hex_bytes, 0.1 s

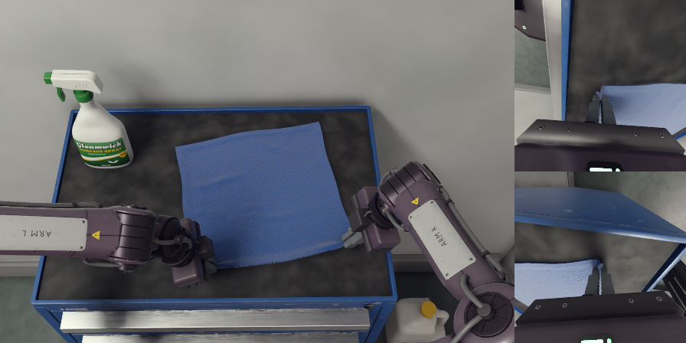R 170 1026 502, -36 93 4, 19 11 -98, 4. L -102 1025 449, 32 93 16, -20 -10 97, 4. Camera 1048, -1 84 54, 100 1 0

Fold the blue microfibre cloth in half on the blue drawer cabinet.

7B285D71F800800800FFF7AD7A6724800800800FFC
